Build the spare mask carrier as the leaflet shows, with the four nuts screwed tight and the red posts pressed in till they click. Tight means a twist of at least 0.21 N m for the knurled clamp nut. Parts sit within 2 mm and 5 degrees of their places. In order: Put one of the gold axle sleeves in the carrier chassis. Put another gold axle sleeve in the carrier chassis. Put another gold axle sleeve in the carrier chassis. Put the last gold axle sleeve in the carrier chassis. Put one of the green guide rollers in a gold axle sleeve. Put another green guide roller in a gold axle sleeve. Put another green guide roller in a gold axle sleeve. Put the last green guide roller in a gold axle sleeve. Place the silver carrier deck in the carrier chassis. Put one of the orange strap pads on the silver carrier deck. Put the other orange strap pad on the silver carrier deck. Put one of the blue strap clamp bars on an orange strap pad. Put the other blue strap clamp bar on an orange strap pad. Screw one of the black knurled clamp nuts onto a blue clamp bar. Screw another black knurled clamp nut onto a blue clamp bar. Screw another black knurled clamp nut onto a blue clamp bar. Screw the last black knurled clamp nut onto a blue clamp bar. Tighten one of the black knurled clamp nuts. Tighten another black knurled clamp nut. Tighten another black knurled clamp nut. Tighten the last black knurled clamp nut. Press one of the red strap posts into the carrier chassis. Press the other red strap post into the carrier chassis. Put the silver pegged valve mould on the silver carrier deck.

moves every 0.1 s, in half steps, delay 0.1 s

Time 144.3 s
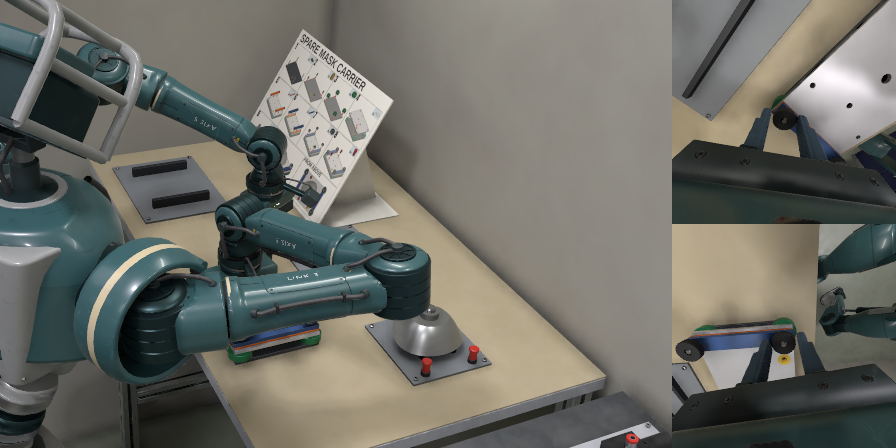C530 R474739569499600501420500440036e529675519 L481738627500600499450500413036e411656634

hold
R500500500500508500464 L500500500500510500464
R502500501500550500500 L500500500500550500500
R502500501500594500500 L500500500500592500500
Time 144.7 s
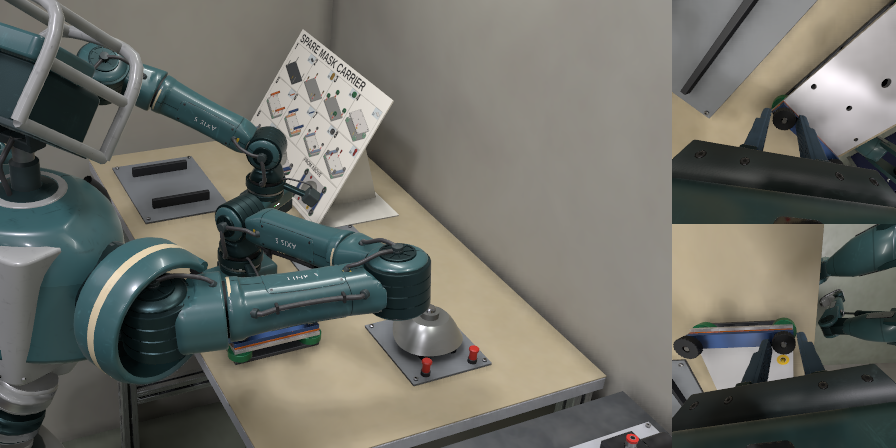C530 R474739569500600500412500453030e529675519 L481738626500600499438500422029e411657635

R503500502502614501500e500494497 L500502500500612500500
R504500501502618501500 L500502500500616500500
R503500500500618500500 L500502500499616502500
R503500500500620500500 L500502500499618502500
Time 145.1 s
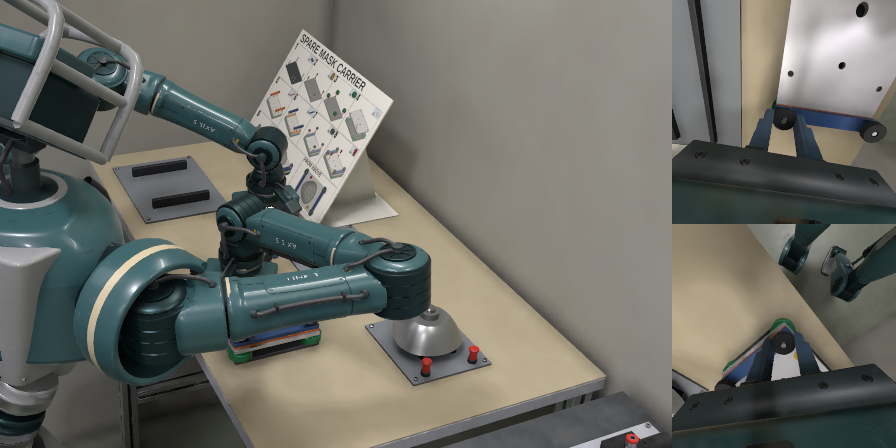C530 R474739569500600501403500525029e529675519 L481738626500600499401500484028e410661637

R503500500500620500500 L498502499500618500500
R503500500500618500500 L498502499502616501500e500508503
R501500498501620498500 L498502499500616503500
R501500498501620498500 L498502499500618503500
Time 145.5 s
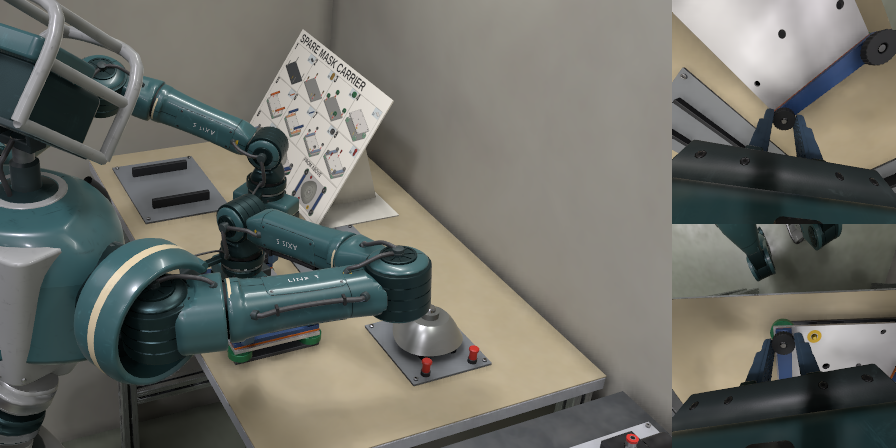C530 R474739569500600500459500591029e530675518 L481738626500600500424500565028e409664638

R501500498503618500500e500494497 L498502499499618502500
R501500498503618500500 L498502499499616502500
R501500498500618500500 L498502499499616502500
R498500499500618500500 L498502499499616502500
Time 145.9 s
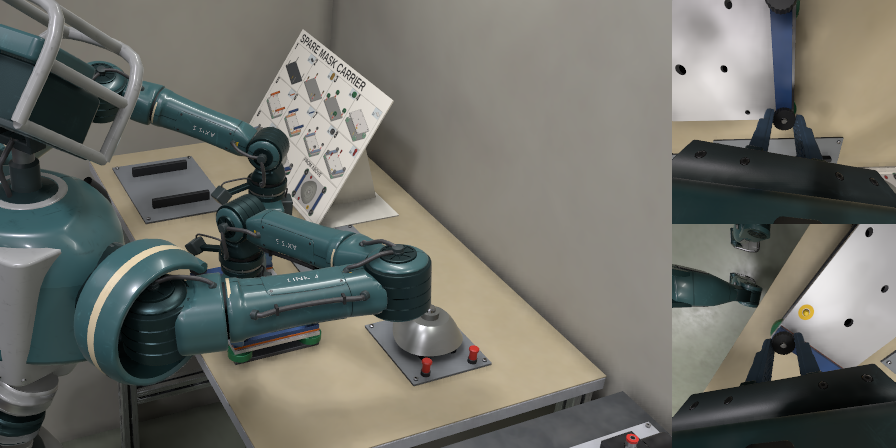C530 R474739569501600500545500589029e530675518 L481738626500600500502500600028e409668639

R498500499501618498500 L498502499499616502500e498506503
R498500499501618498500 L498502499499616502500
R497500500501620498500 L498502499499618502500
R499500502501618498500 L497502500500616503500
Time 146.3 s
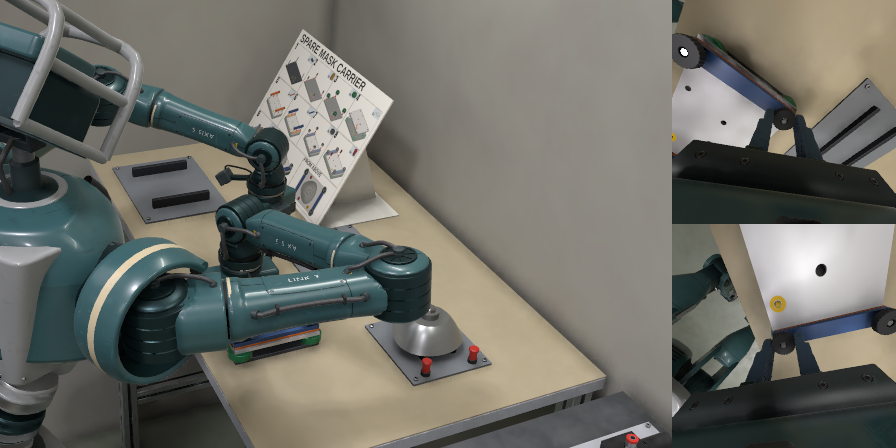C530 R474740568500600499598500522029e530676518 L481738626500600501578499563028e408669640

R499500502501618498500e499500502 L497502500500618503500
R499500502501618498500 L497502500499616502500e502506501
R499500502501620498500 L497502500499618502500
R499500502501620498500 L497504500500618503500
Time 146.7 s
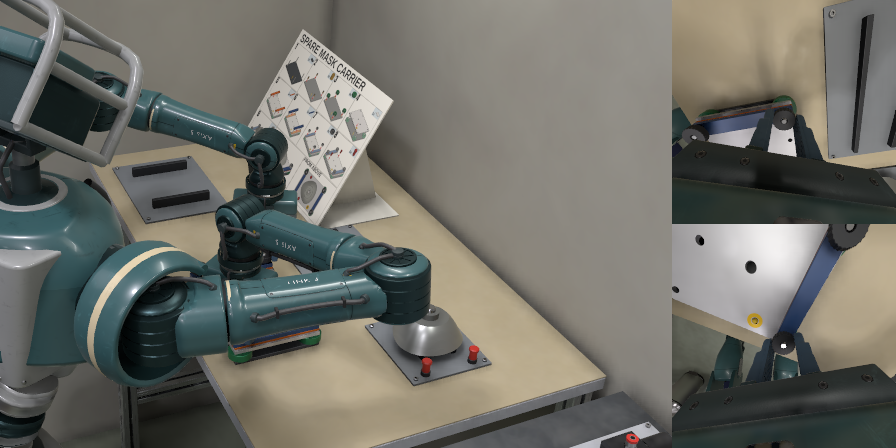C530 R473740568499600499579500439029e530676519 L481738626501600500598499481028e407671641

R500500503500620500500 L497504500500616503500
R500500503500618500500 L497504500500616503500
R500500503500618500500e499498502 L497504500500618503500
R500500503501610498500 L497504500500608503500
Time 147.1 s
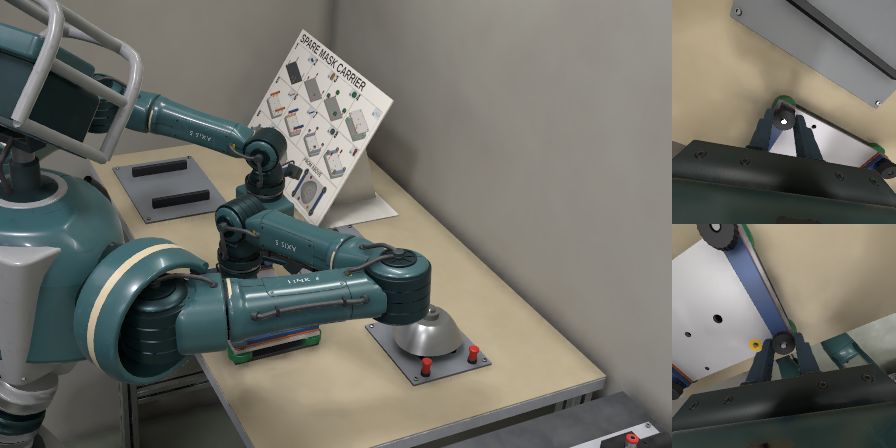C530 R473740569499600499502499400029e530677519 L481738626501600500548499412028e407673641

R500500503501570498500 L498504499500566503500
R502500501500526500500 L498502499502526501500
hold
L498502499500500500500
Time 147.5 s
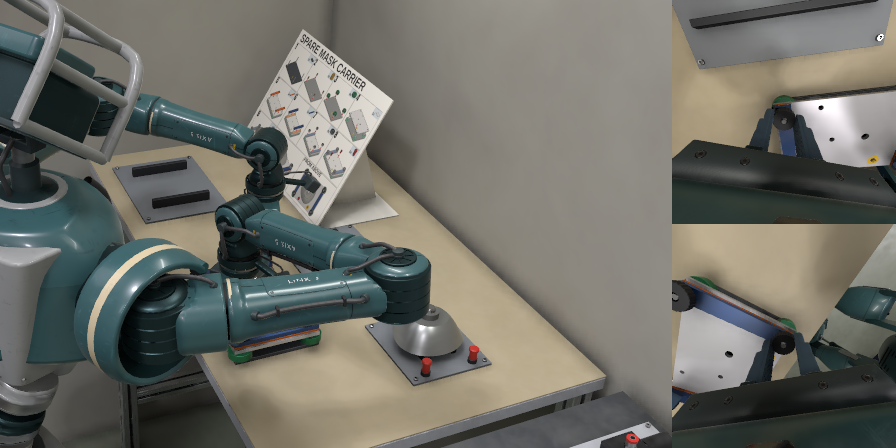C530 R473740569499600500461499408029e529677519 L481738626501600500508500400028e407674641

R502500501500492500510 L498502499499490502510
R500500500500452500507 L498502499500452500508
R498500499500410500500 L500500500500412500500e498488499
R500500497500390500500 L502498501500392500500
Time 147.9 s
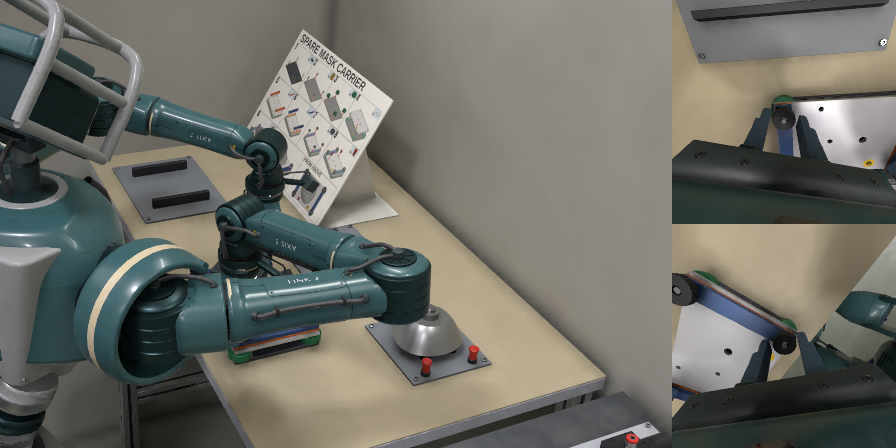C530 R473740569499600500484499401036e529677519 L481739626501600500532500405036e407673641

R500502497500388500500e500492500 L502498501500390500500
R500502497500388500500 L500500500501390498500
R501500498500388500500 L500500500501390498500
R502500497500386500500 L500500500500388500500
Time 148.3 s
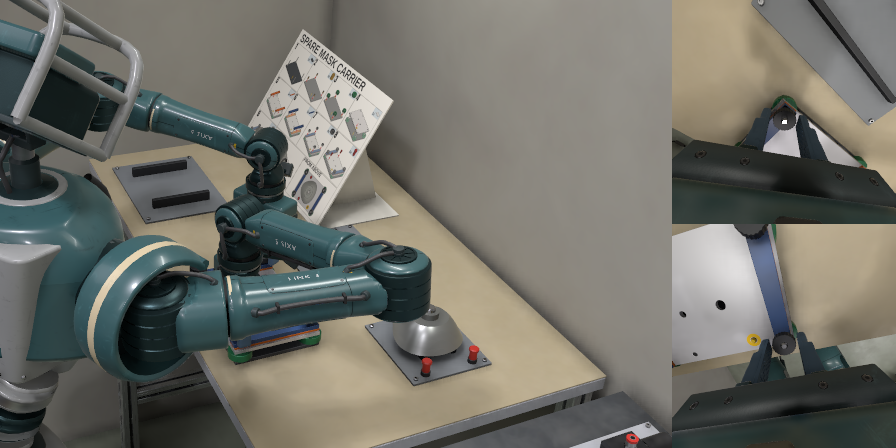C530 R473740569500600500562500422036e530676519 L481738626500600501591500459036e408671641

R504500498498388499500 L503498500500390500500
R501500498498388499500 L501500498501390498500
R500500500500388500500e498492499 L500500500501390498500
R502500501500388500500 L500500500500390500500e501488496
